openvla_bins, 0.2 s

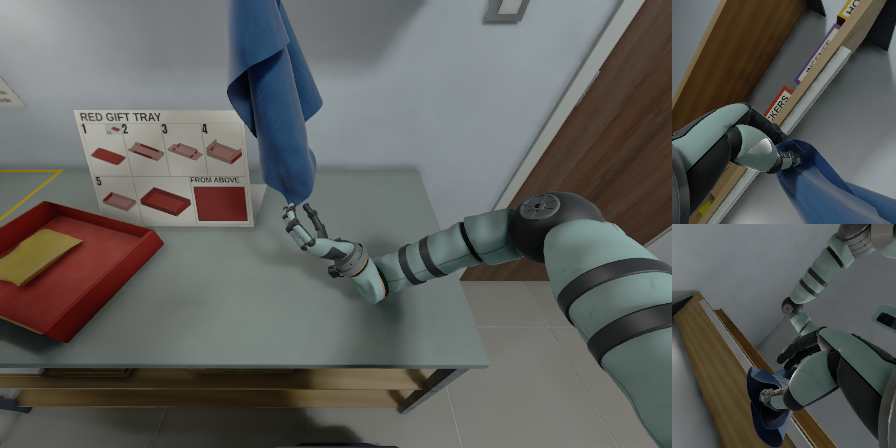R -65 -25 454, -48 -86 15, -48 12 -87, 37, tips 13 15 105, 18 64 105, 4 64 105. L -70 -299 223, -10 -12 99, -6 99 12, 0, tips 13 -30 105, 19 -41 105, 4 -42 106. Base. Head 0 36. Camera 1315, 0 -68 -73

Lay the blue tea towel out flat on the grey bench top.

125 120 129 128 128 128 117 128 128 128 128 128 128 128 128 128 128 128 128 128 128 128 0 128 128 128 128 128 128 128 128 128 128 128 128 128 128
